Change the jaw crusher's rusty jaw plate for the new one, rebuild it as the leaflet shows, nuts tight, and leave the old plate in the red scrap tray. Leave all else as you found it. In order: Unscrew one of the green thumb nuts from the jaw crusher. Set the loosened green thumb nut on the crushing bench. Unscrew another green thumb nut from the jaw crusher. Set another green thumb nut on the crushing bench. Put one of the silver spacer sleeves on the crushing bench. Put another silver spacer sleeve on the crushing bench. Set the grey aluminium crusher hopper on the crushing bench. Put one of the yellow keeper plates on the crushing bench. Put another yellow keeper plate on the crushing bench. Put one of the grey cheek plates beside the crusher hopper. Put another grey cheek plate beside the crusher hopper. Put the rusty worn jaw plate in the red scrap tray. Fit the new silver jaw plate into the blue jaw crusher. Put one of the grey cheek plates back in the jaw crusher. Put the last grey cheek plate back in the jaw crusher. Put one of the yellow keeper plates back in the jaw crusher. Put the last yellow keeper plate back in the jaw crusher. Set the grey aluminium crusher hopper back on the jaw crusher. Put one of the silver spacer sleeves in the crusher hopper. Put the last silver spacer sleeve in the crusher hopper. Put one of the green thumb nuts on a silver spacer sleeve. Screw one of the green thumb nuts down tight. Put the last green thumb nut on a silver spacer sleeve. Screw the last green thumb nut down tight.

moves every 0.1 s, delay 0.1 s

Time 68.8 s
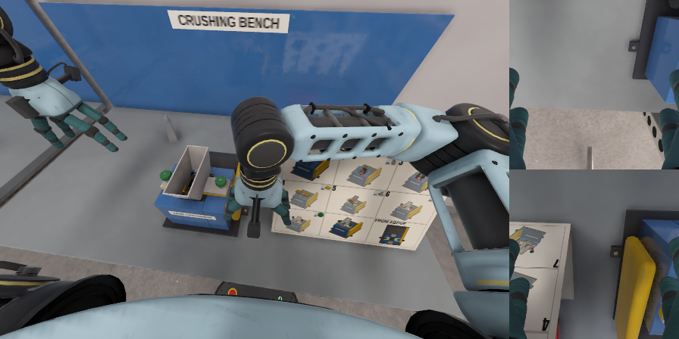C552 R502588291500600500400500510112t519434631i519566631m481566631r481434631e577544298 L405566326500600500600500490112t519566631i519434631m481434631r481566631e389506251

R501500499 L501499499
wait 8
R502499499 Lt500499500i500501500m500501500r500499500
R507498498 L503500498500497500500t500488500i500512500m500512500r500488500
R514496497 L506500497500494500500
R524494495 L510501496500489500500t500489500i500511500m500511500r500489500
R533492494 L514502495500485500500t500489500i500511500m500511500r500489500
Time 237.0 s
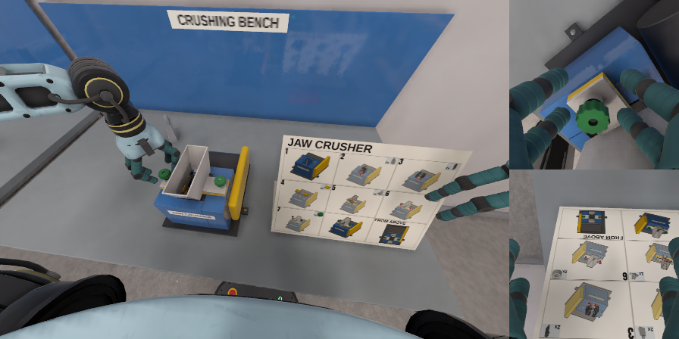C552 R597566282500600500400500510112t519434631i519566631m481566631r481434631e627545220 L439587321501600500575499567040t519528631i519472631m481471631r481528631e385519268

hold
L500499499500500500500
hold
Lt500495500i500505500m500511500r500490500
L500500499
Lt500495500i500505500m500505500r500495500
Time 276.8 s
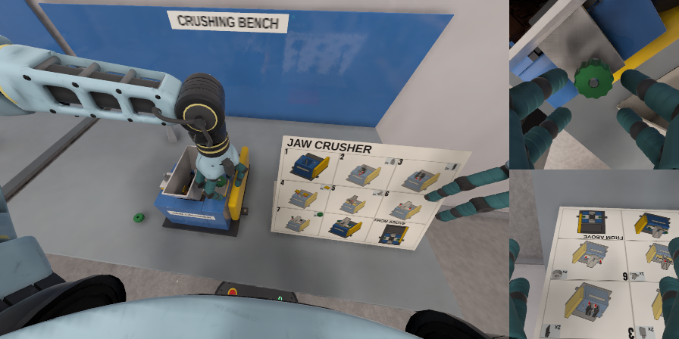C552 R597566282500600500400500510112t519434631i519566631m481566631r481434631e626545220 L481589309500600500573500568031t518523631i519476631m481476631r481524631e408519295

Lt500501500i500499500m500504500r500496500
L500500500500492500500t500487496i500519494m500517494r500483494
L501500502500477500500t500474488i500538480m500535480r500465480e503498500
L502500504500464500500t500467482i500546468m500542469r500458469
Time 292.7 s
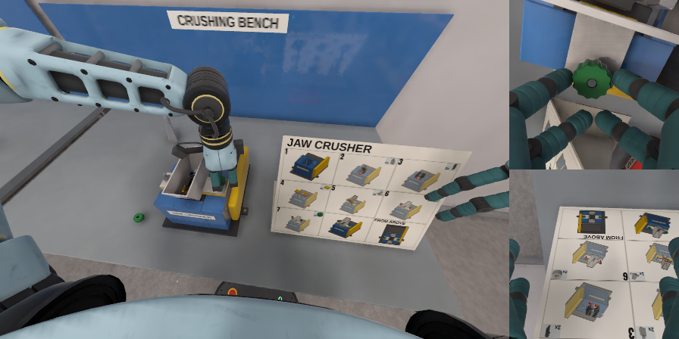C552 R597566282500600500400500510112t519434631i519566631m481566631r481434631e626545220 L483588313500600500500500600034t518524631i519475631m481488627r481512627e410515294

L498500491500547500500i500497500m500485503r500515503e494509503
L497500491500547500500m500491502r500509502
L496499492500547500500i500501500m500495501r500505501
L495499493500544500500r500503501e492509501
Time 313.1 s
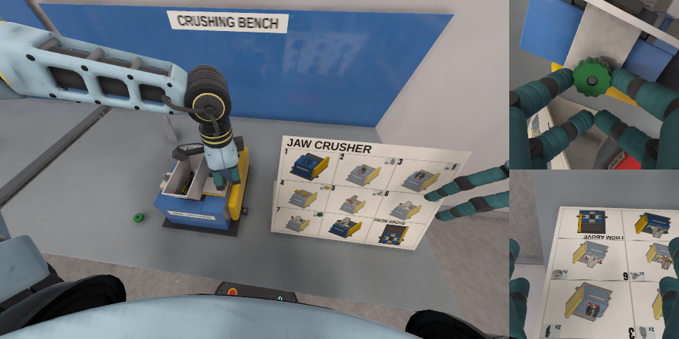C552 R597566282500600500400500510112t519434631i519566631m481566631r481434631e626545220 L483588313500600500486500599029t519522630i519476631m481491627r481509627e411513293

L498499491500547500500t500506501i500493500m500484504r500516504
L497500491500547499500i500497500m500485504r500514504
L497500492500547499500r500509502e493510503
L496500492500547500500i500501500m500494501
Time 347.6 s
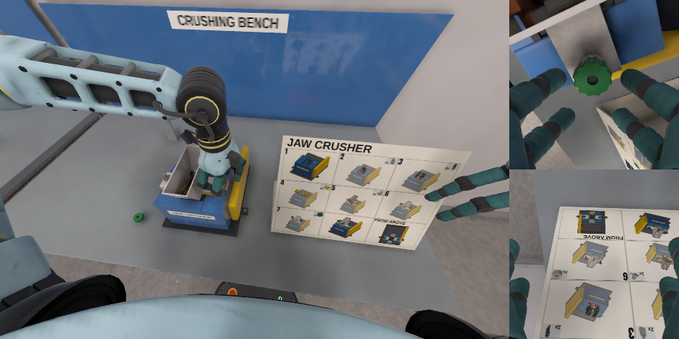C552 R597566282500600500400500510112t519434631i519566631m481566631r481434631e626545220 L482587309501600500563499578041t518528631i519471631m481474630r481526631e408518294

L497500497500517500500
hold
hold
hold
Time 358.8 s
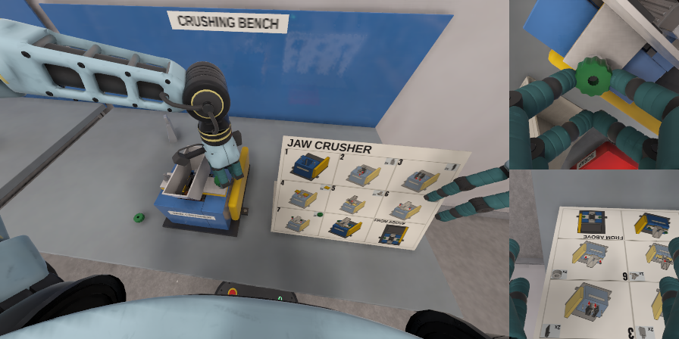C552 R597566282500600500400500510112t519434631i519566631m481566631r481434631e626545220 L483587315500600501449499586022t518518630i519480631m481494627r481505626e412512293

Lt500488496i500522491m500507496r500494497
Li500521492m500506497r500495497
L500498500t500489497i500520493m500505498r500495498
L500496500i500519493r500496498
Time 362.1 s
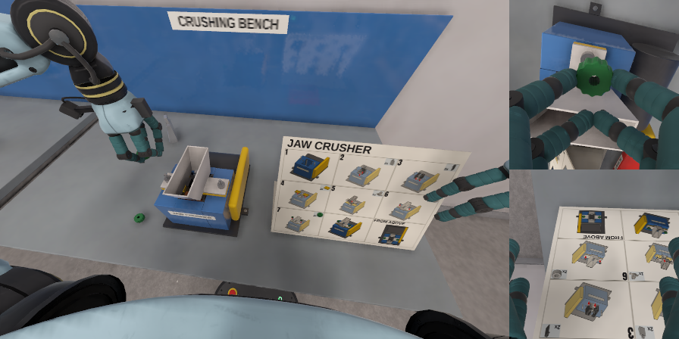C552 R597567282500600500400500510112t519434631i519566631m481566631r481434631e627545220 L437569320502600501498499600023t519519631i519481631m481493627r481506627e381530269

L447506503500513502500
L450514502500513501500
L458527501500510501500t500491497i499516494m500502499r500498499
L467539501500506501500i499515494
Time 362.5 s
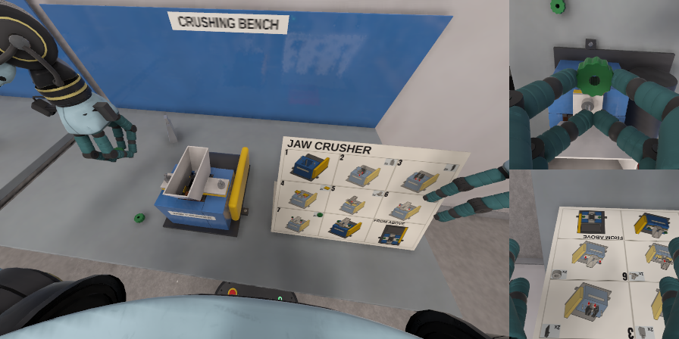C552 R597567282500600500400500510112t519434631i519566631m481566631r481434631e627545220 L420573321502600501512499599023t519519631i519481631m481493627r481506627e376540262

L479548501m500501499r500499499
L488553501i499515495
L494554500i499515495m500502499r500498499
L497553499t500489497i499517494m500504499r500497499
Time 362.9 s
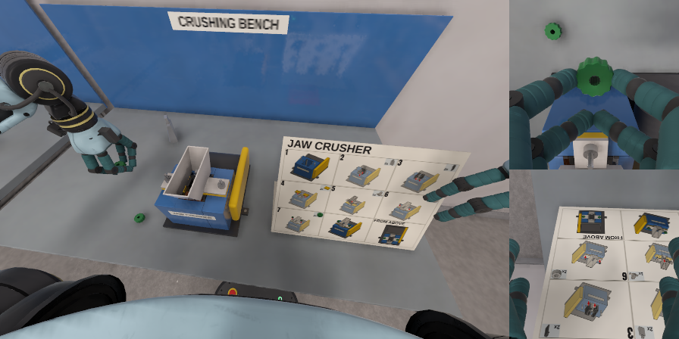C552 R597567282500600500400500510112t519434631i519566631m481566631r481434631e627545220 L415590322502600500514499599023t519519631i519481631m481493627r481507627e374547258

L498553498t500489496i499518493m500505498r500495498
L499553498i499518493
L500554498i499517493m500503498r500496498
L500553498t500491497i499516494m500503499r500497499
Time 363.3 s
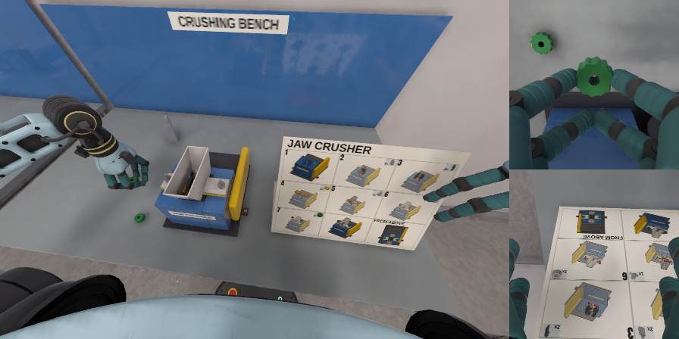C552 R597567282500600500400500510112t519434631i519566631m481566631r481434631e627545220 L414608322501600500514500599022t519519630i519481631m481493627r481506627e374550257

L499549499
L499543499
L499533499t500490497i499517494
L499524499i499516494
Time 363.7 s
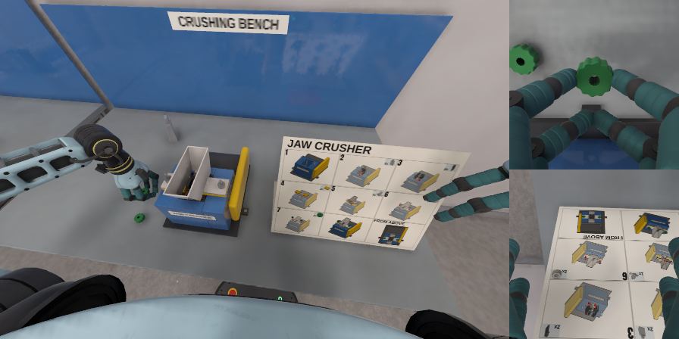C552 R597567282500600500400500510112t519434631i519566631m481566631r481434631e627545220 L414623322501600500514500599022t519519630i519481631m481493627r481506627e375549259

L499513499t500491497i499516494m500502499r500498499
Li499515494
L500502499i499515494
Li499515495
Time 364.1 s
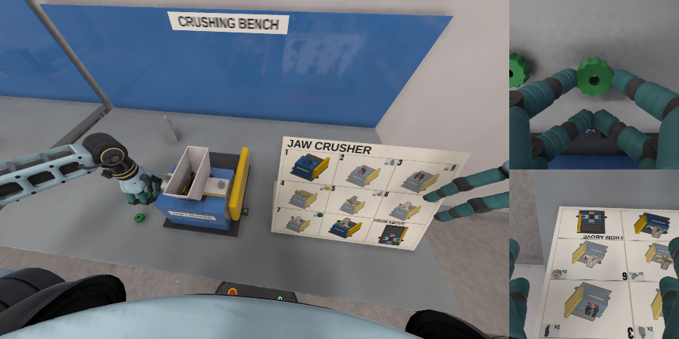C552 R597567282500600500400500510112t519434631i519566631m481566631r481434631e627545220 L414626322501600501514499599022t519519630i519481631m481493627r481507627e375549259

Li499515495
Li499515494
L500499499i499516494
Li499515494
L501499499i499515494
Li499515494
Li499516495
Li499516495
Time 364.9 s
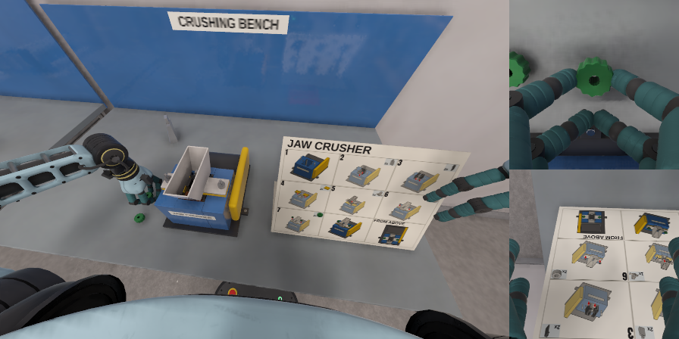C552 R597567282500600500400500510112t519434631i519566631m481566631r481434631e627545220 L414626322501600501514499599022t519519630i519481631m481493627r481507627e375549259

L500499499i498516494
Li498516494
Li498516494
L500500500i498515494
L500501500t500492498i498515494r500499499
L500503499i498515494m500501499
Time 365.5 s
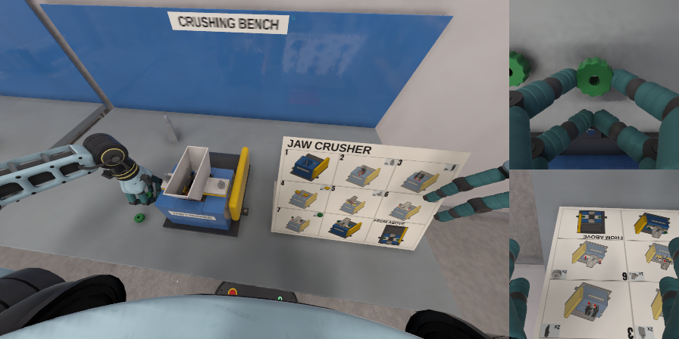C552 R597567282500600500400500510112t519434631i519566631m481566631r481434631e627545220 L414626322501600501514499599022t519519630i519481631m481493627r481507627e375549260

L500504498i498515494
L500504498t500491497i498514495r500498499
L500504499t500490497i498515495m500502499r500497499
L500503499t500489496i498516494m500504498
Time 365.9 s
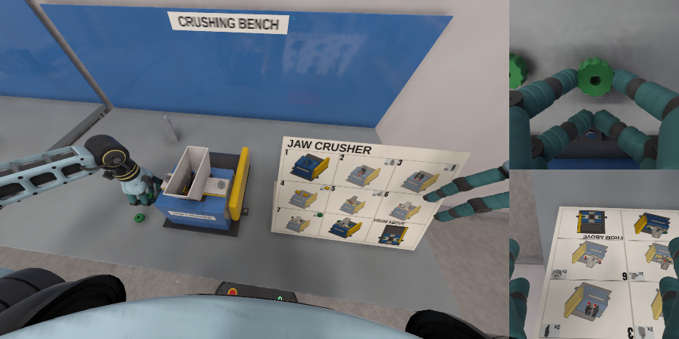C552 R597567282500600500400500510112t519434631i519566631m481566631r481434631e627545220 L414628322501600501514499599023t519520631i519481630m481493627r481507627e375549260

L500503499i498517493r500496498
L500503498i498517494
L500503499i498517493
L500503499t500489496i498518493m500505498r500495498
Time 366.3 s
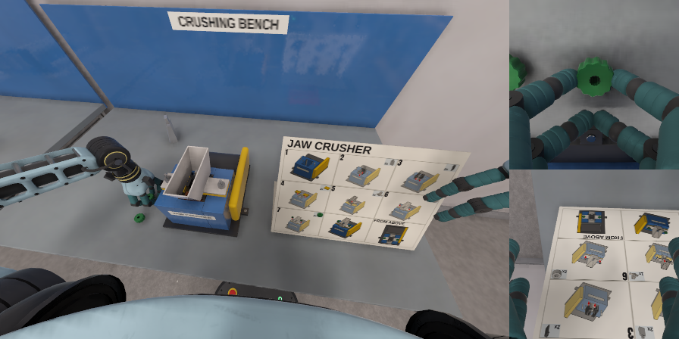C552 R597567282500600500400500510112t519434631i519566631m481566631r481434631e627545220 L414629322501600501514499599022t519519630i519481631m481493627r481506627e375549260

L500504499t500488496i498519493
L500504499i498519493
L500504499i498519493
L499504499t500489497i498518493
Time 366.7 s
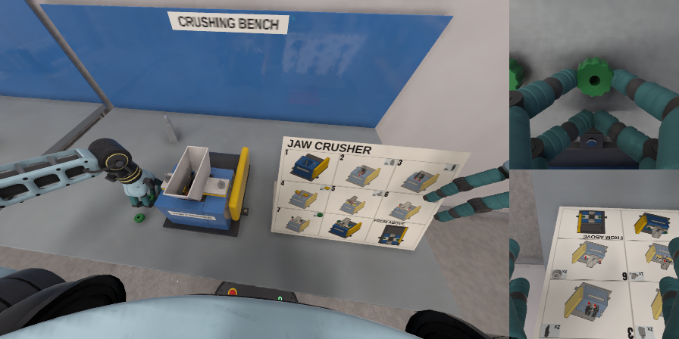C552 R597567282500600500400500510112t519434631i519566631m481566631r481434631e627545220 L414630322501600501514499599022t519519630i519481631m481493627r481506627e375549261

L500499499i498518493m500504498r500496498
Lt500490497i498517493
Li498517493
Li498517493
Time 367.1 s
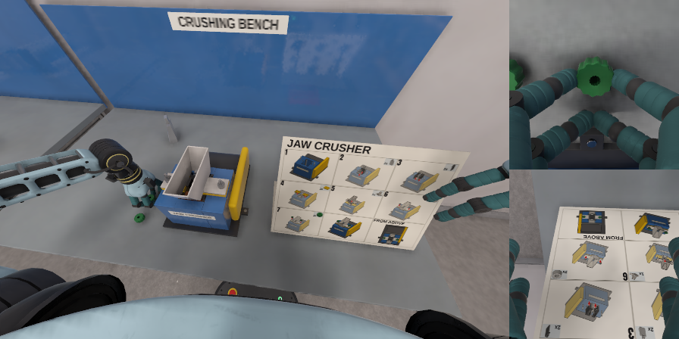C552 R597567282500600500400500510112t519434631i519566631m481566631r481434631e627545220 L414630322501600501514499599022t519519631i519481631m481493627r481506627e375549261

Lt500489496i498517493
Li498517493
Lt500491497i498514495m500503499r500497499
L499500499t500497499i499505498m500501499r500499499
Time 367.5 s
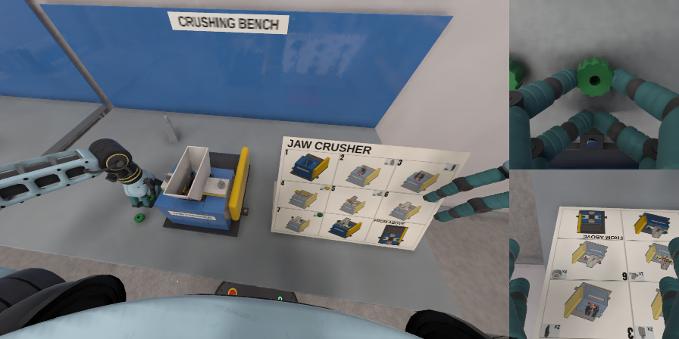C552 R597567282500600500400500510112t519434631i519566631m481566631r481434631e627545220 L414630322501600501514499599022t519519630i519481631m481493627r481506627e375549261

Lt500501500i500499500m500499500r500501500
Lt500503500i500497500m500497500r500503500
Lt500505500i500496500m500495500r500505500
Lt500510500i500490500m500485503r500516503
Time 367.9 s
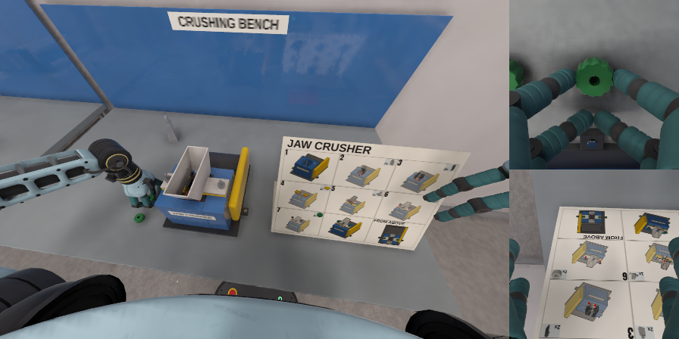C552 R597567282500600500400500510112t519434631i519566631m481566631r481434631e627545220 L414630322501600501514499599029t519522631i519478631m481491627r481509627e375549261

Lt500508500i500493500m500483503r500517503
Lt500504500m500485503r500515503
Lm500491502r500510502
Lm500495501
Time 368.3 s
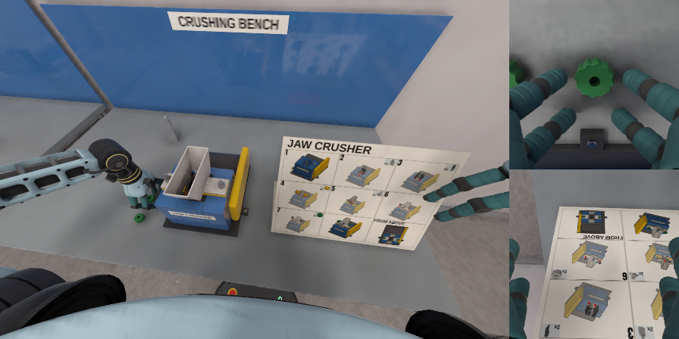C552 R597567282500600500400500510112t519434631i519566631m481566631r481434631e627545220 L414630322501600501514499599042t519530631i519471631m481474630r481525630e375549261

Lm500497501
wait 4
Lr500501500
hold
hold
L500492500
L500484500500500501500
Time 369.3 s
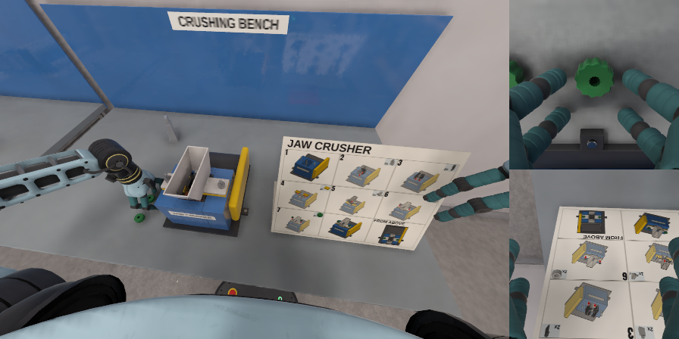C552 R597567282500600500400500510112t519434631i519566631m481566631r481434631e627545220 L414630322501600501514499599042t519529631i519471631m481472631r481529631e375549261

L500473500
L499464499499500501500
L500455498499500501500
L501449498
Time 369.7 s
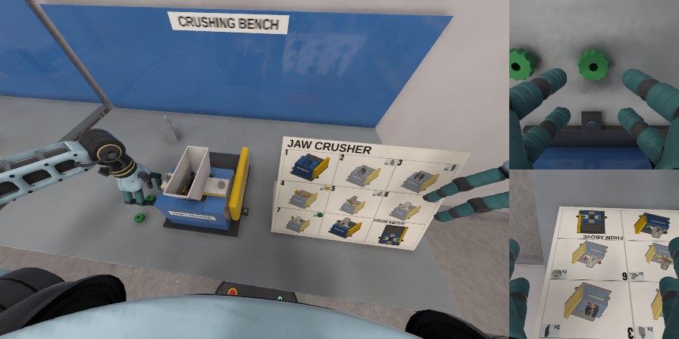C552 R597567282500600500400500510112t519434631i519566631m481566631r481434631e627545220 L414619322500600501514499599042t519529631i519471631m481472631r481529631e374550258

L502446497
L503446497
L504447497
L504448497
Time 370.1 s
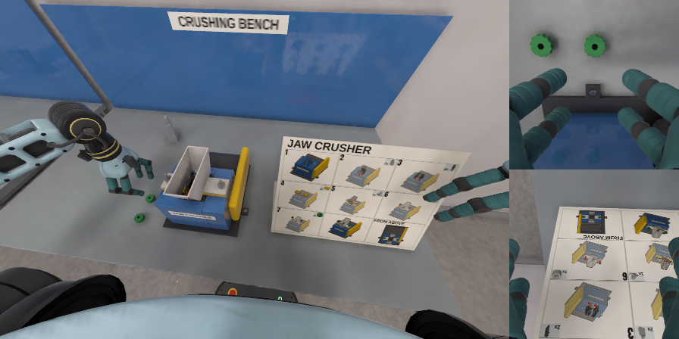C552 R597567282500600500400500510112t519434631i519566631m481566631r481434631e627545220 L415601321500600501514499599042t519529631i519471631m481472631r481529631e374550257

L507450497
L511453497
L522462496
L534474495
